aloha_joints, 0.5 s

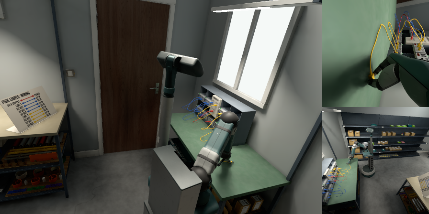R joints -25 44 115 -32 -61, 607 231 14, 64 -28 -72, 36 93 -5, 4, tips 16 33 124, 16 58 126, 7 44 67. Torso joints 637. Base. Camera -440 -445 918, 45 79 -41, 89 -45 10
[-0.436, 0.772, 2.002, -0.556, -1.057, 0.04, 0.016, 0.033, 0.124, 0.016, 0.058, 0.126, 0.007, 0.044, 0.067, 0.637, 0.000, 0.000, 0.000]

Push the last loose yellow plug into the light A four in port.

[-0.454, 0.859, 2.072, -0.890, -1.424, 0.00, 0.016, 0.039, 0.123, 0.017, 0.051, 0.124, 0.007, 0.044, 0.067, 0.637, 0.000, 0.000, 0.000]
